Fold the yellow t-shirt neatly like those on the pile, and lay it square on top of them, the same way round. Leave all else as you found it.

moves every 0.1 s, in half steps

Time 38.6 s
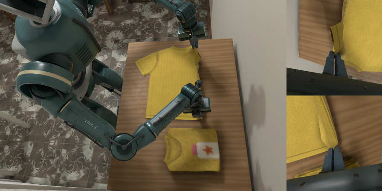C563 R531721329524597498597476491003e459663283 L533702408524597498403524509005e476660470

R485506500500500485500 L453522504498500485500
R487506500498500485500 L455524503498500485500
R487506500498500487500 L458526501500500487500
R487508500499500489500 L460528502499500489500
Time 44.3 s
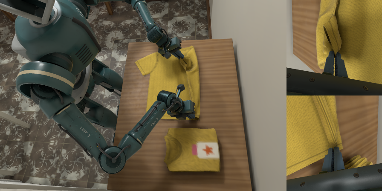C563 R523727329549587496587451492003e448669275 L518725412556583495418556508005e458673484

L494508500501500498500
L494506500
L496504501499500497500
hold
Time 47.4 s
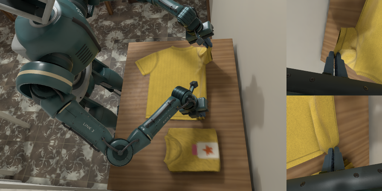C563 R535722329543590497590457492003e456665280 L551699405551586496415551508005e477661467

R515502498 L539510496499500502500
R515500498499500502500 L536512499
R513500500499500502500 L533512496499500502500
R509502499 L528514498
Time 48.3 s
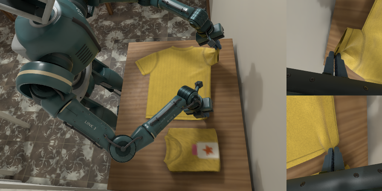C563 R539722328541591496591459492003e458665283 L561703404550587496414550508005e480660459

hold
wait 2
R499500502 L494500505
R497498501 L487500508
R493498502 L480500510501500498500
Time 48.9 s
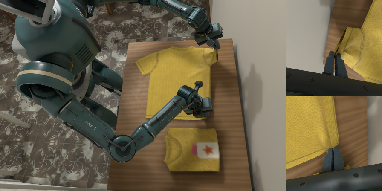C563 R538722329541591496591459492003e458665283 L559703405550587496414550508005e479660461

R494496500501500498500 L476500511
R494498500 L473502512501500498500
R491498501 L472502514499500496500
R489500501501502498500 L467504517e482504536
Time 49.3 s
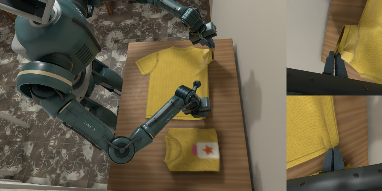C563 R537722329542591497590458492003e457665282 L553703408552585496415552508005e476662467

R489498501 L464504516499500497500e482502536
R487500500501500498500 L460504513499500496500
R485500500499500497500 L458504512
R483500501 L456506513501500496500
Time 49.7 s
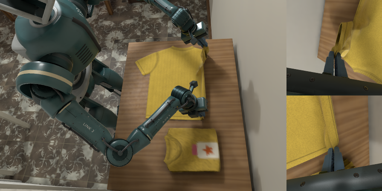C563 R534722329544590496589456491003e455665280 L545704411554584495417554508005e472663474

R483502501499500497500 L453506515499500496500
R481504500501500496500 L453512515499500496500
R481506500501500496500 L454512513499500496500
R483506501 L453516510499500496500
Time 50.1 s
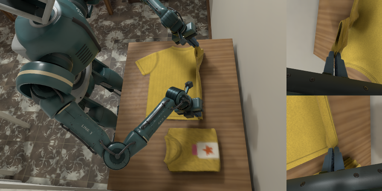C563 R530722329546589497588454491003e453666278 L535706414558582495419558508005e466665481

R485506500499500497500 L453518508499500496500
R485506500499500496500 L456522507
R485510500499500496500 L456524505501500498500
R489510501499500496500 L458526506501500496500
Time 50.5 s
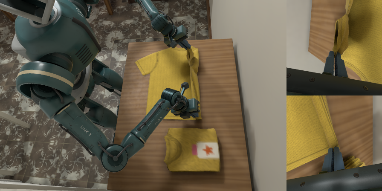C563 R527724329548588496587452492003e451667276 L526711415559580495420560508005e461667486

R492508500e495498494 L463528505
R492506500 L470528503501500498500
R491506501501500498500 L474528502
R491508501 L477526501
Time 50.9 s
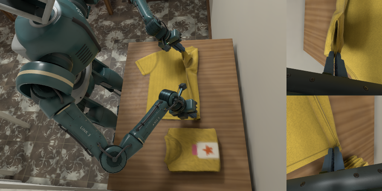C563 R525725329549587496586450492003e450667275 L519716416561579495421561508005e457670488

R494508500 L479524500
R494506500 L484522499
R496504501 L487522500
R496504501 L489520501
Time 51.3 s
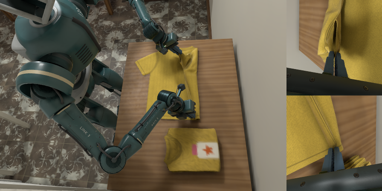C563 R524727329550587496586450492003e449668275 L516721416560579495421561508005e455672488

L491516501
R498502499 L496510501
L498504499
hold
hold
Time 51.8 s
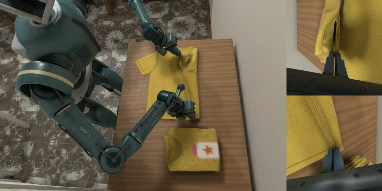C563 R524727329550587496586450492003e448668275 L515723416561579495421561508005e454673488

L497500497498500499500
L492502493
L488506490
L485508487
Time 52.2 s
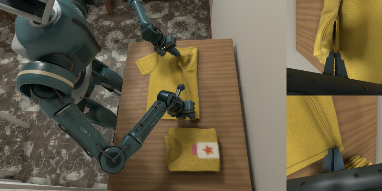C563 R524727329550587496586450492003e448668275 L514723415561579495421561507005e454674488

L483508486
L481508486
L483508486
L483508488
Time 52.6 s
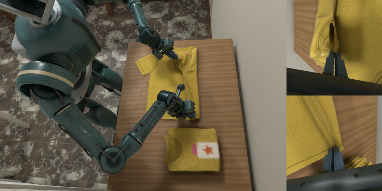C563 R524727329550587496586450492003e448668275 L510725412561579495421561507005e453676486

L486508491499500497500
L490506493
L495504494500500500500
L499500497
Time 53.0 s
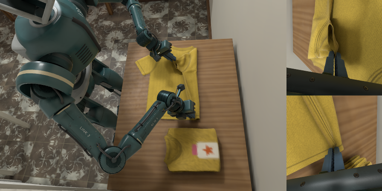C563 R524727329550587496586450492003e448668275 L508726410561579494422562507005e453677485

hold
hold
L499500497
R500502500 L497502495
R498502499 L496502492
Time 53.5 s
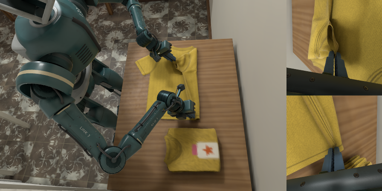C563 R524727329550587496586450492003e448668275 L508726410561579494421561507005e453677485

L494502492499500502500
R498502499 L494500492
R498502499498500499500 L495500494501500503500
R498502499 L495500494e508496496
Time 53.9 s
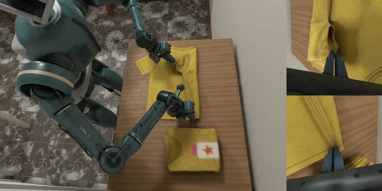C563 R523727329550587496586450492003e448668275 L507727408560580494421560507005e453678484

R497502501500500500515 L495500496501500503503
R498502499499500502505 L497500497
R498500499499500502505 L499500497499500504508
R498500499501500503500 L498500499501500504500
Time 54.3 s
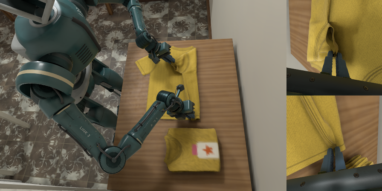C563 R523728329549587495587451492009e448668275 L506727408559581495420559507013e454678483

R498500499501500503511 L498500499501500504507
R498500499501500504500 L496500499500500506500
R497500501500500506500 L496500499500500508500
R494502500501500511500 L494502500500500513500
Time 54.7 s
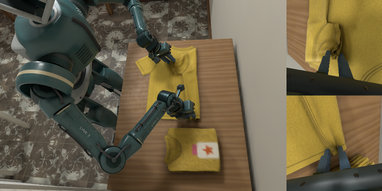C563 R522728329546589496588454492020e449668275 L505727407555583495417555507020e455677483

R490502499500500515500 L490502499503500518500
R489502501501500517500 L486504498504500522500
R487504502503500518505 L484504497501500523505
R485504502502500520500 L482504498501500523500
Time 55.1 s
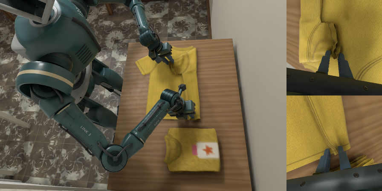C563 R520728329536593497593464491024e450667276 L503727407543590496410543508025e457676481

R483502501500500519500 L480502498501500523500
R482502503501500517497 L480502498502500521496
R480502502501500517500 L478502497502500520500
R479500502502500515500 L476502497502500520500
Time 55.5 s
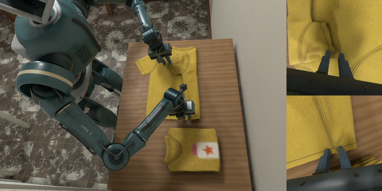C563 R516729330524597498597476491022e452666277 L498728407528596497404528509021e459676480

R477500501502500515500 L475502499502500520503
R477500501502500513500 L477502499501500517500
R478500504502500513504 L477500499501500517503
R478498504501500511500 L481498500502500513500
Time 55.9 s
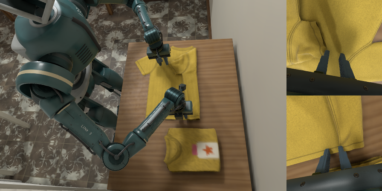C563 R512729330514599499599486491023e452666277 L493728406515599498402515509025e460676478

R479496502500500508504 L485494502501500511500
R480490502500500508500 L485490500501500509500
R480486502500500506500 L487486500500500506503
R482480503500500506500 L489482501500500506500
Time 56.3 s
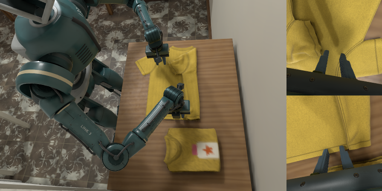C563 R507727331508600499599492491027e452666276 L490726406509600499401509509028e461676478

R483478501500500506500 L491480503500500506500
R485474502500500506500 L491478501502500507500
R483474501501500504503 L492476500502500507500
R485474502501500504500 L494474498
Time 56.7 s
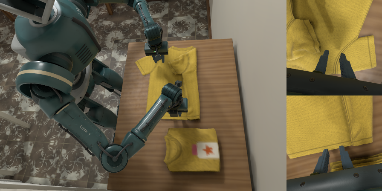C563 R504722331504600499600496491027e452664275 L488721407504600500401504509028e462674478

R486476504501500504504 L494476500501500504503
R489476503501500504500 L496478501501500504500
R489476501501500504500 L496478501501500504500
R491480501501500504500 L496480499499500504500
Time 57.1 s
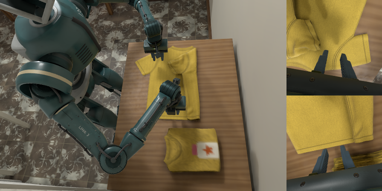C563 R501717332501600500600499491031e452662274 L487717407501600500400501509031e463673477

R493484502 L496484499499500504500
R495490503 L498490499
R498496499 L500496500
hold
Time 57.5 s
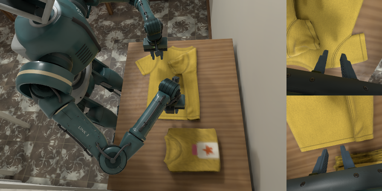C563 R500714332500600500600500491031e452662274 L487714407500600500400500509031e464672477

hold
hold
Re496516505
Re490536512
Re488548519
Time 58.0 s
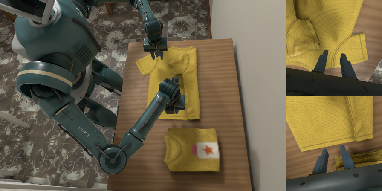C563 R500714332500600500600500491031e451665275 L487714407500600500400500509031e464673477

Re486550523
Re485550527
Re485548529
Re488538526
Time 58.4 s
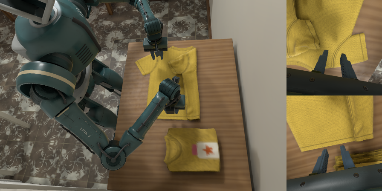C563 R500714332500600500600500491031e448675280 L487714407500600500400500509031e464673477

hold
hold
hold
R491500501 L491500503
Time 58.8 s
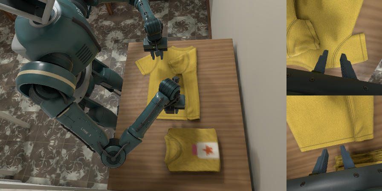C563 R500714332500600500600500491031e447678282 L487714407500600500400500509031e464673477

R480500502e492494485 L481500507
R470502501e491486476 L474502509
R468502502500500500503e489484474 L470502509500500500503
R463504503e484492478 L465502510
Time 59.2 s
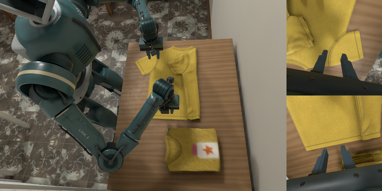C563 R494715332501600500600499491034e445676278 L481715409500600500400500509034e462673480

R461504503501500498497e481500481 L463504511500500500495
R457508503 L460506513
R458510501 L460508513500500500496
R457510503501500498500 L461508511501500498500
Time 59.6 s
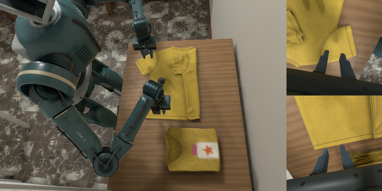C563 R485716333502600500600498491029e441676274 L473716411500600500400501509028e458674484

R461512503 L461510511
R466514502499500497500 L463512509
R468516502498500499503 L468516509
R472520502 L470520507
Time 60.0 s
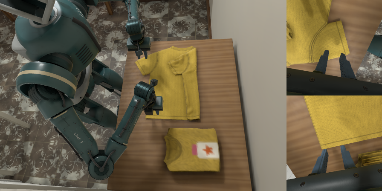C563 R478719333503600499600497491032e436677272 L466719413501600500400501509028e454675486

R474526502500500500496 L471524506
R479528502 L475528505
R481530500 L479532506
R485530500 L484532505
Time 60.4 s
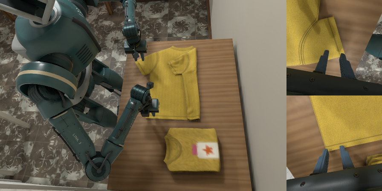C563 R474725334504600500600496491028e432679271 L461725414501600500400501509028e450676488

R487528502 L486530504
R491524501 L489526503
R494520500 L491520501
R496512499 L496512501
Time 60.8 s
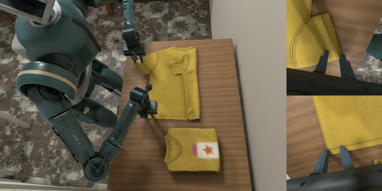C563 R472730334503600499600496491028e430680271 L459730415501600500400501509028e448678489

hold
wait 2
R500500500 L500500500
R500504500 L500504500
R500506500 L500506500
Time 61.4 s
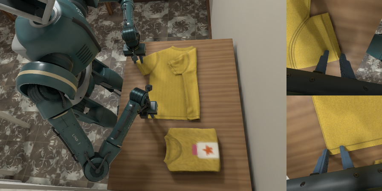C563 R472731334504600499600496491028e430680271 L458730415501600500400501509028e447678489

R500506500 L500506500
R500506500 L500504500
R500508500 L500506500
L500506500
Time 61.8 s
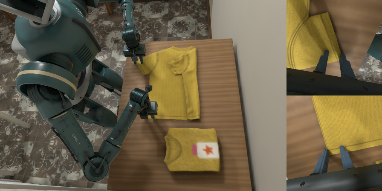C563 R472731334504600500600496491028e429681271 L458731415501600500400501509028e447678489

L500506500
L500508500
L500506500
R500506500
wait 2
R500506500500500500493 L500506500500500500494
R502506501 L503504499
R503504499502500501494 L504504499500500500494
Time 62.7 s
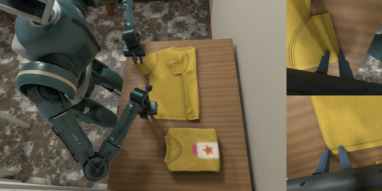C563 R472731334504600499600496491022e430681271 L458731415501600500400501509022e447678489

R504504499 L506504500
R504506499499500502497 L506504500501500498496
R504506499 L506504500
R504506499500500500495 L506506500500500500495
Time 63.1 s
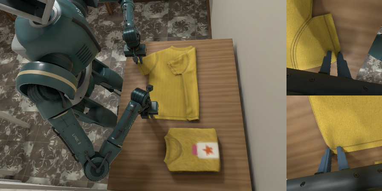C563 R473731334503600500600497491015e430681271 L459731415501600500400501510015e447678489

R505506497 L506506500
R503506499500502500497 L506504502502500501497
R505506497 L506504500
R504506499499500502497 L506506500500500500497
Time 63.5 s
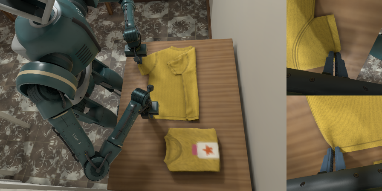C563 R474731334504600500599496490007e430681271 L460731415501600500400501510006e448678489

R504506499 L506506500
R504506499 L506504502
R505506497 L506504502
R505506497 L506506500
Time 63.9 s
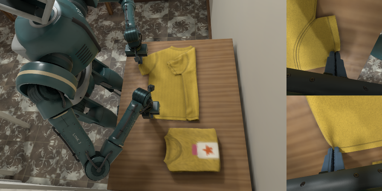C563 R474731334503600500600497491003e431681272 L461731414501600500400501510002e448678489

R503506497500500500490
R503506499
L502504501
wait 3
R501504498 L504498501
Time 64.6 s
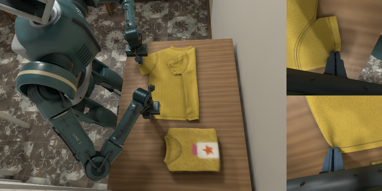C563 R475731334503600500600497491003e431681272 L461731414501600500400501510002e448678489

R501500498499502502500 L504492501
R501498498501502504500 L506486500501500503500
R503496499501500504500 L506482500
R503492499501500504500 L508480500
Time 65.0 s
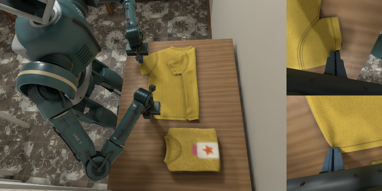C563 R475731334501600500600499491003e432681272 L462729415500600500400500510002e449677488

R503490499501500504500 L509478499499498502500
R504490499500500506500 L513476500
R505492497500500506500 L515476498501500504500
R507490498500500506500 L517474499
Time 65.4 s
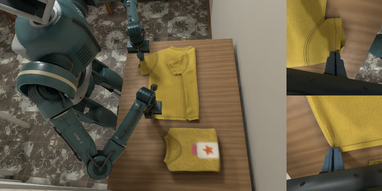C563 R476729333497600500600503491003e433680272 L465724414498600500400498509002e452676488

R507490498500500506500 L519470500501500504500
R507490498500500508500 L523466501500500506500
R507490498501500511500 L527464500501500509500
R509488497500500513500 L534464500501500511500e530474491
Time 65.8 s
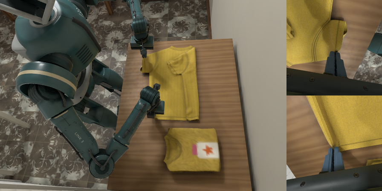C563 R477727333491600501599509491003e436679273 L470717414494600501401494509002e456673486

R513488498500500513500 L540462500501500511500e538462491
R515488498502500513500 L546462502501500511500e538458491
R515490498502500513500e523486505 L546466502502500513500e538458491
R516490497502500513500e528480505 L548470500502500515500e533462487
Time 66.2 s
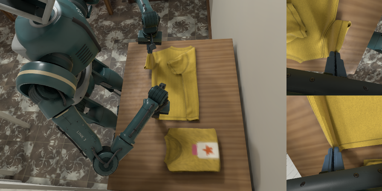C563 R480724332482598502598518491003e440678275 L478709415485599502402485509002e464665485

R518492497502500515500e529482509 L550474501500500515500e531466487
R517494499502500515500e529484513 L553478504502500515500e531458487
R519494500502500515500e529484513 L555482507502500515500e532454485
R520496498502500515500e529486513 L555486505502500515500e530464478
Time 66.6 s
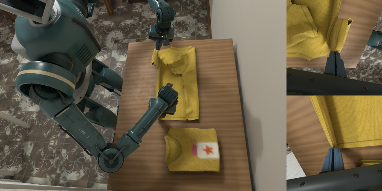C563 R484722332471596503595529491003e446674277 L489704415474597503404474509002e470657481

R520498498500500515500e527486515 L554492502500500513500e527474475
R518500497500500513500e525486514 L554500500501500511500e526478470
R517502499501500511500e523486514 L554508500501500511500e525484466
R517504499501500511500e521488513 L551518499501500511500
